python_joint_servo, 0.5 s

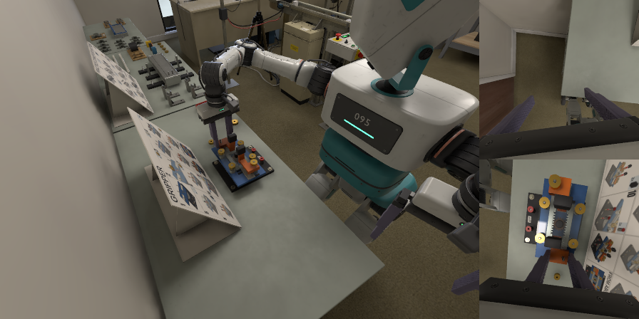R joints 108 59 -92 103 102 -101 -45, 439 -305 94, -1 0 -100, 100 -1 -1, 45. L joints 136 62 -100 112 -58 110 -113, 346 293 207, 0 0 -100, 23 -97 0, 128. Torso joints 265. Base. Camera 684 266 651, -32 -60 -73, -85 52 -5
right.servo_j([1.887, 1.035, -1.613, 1.797, 1.787, -1.761, -0.781])
right.gripper.move(0.045)
left.servo_j([2.375, 1.084, -1.753, 1.950, -1.015, 1.917, -1.979])
left.gripper.move(0.128)
torso.move(0.265)
base.move(0.000, 0.000, 0.000)

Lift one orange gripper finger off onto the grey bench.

right.servo_j([1.904, 1.039, -1.635, 1.800, 1.794, -1.747, -0.784])
right.gripper.move(0.034)
left.servo_j([2.375, 1.084, -1.753, 1.951, -1.015, 1.917, -1.979])
